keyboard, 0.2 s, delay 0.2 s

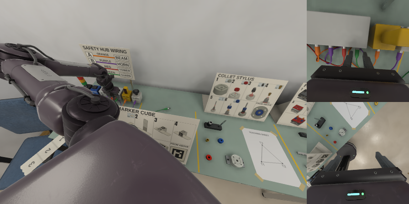R 526 228 -63, 0 100 0, 66 0 -75, 110. L -299 617 535, 4 98 18, 98 0 -21, 30. Base. Head 49 52. Camera 685, 0 79 62, 100 0 0

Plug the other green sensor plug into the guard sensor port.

R> d1 L> d45 r12 s12 i1 e8 z8
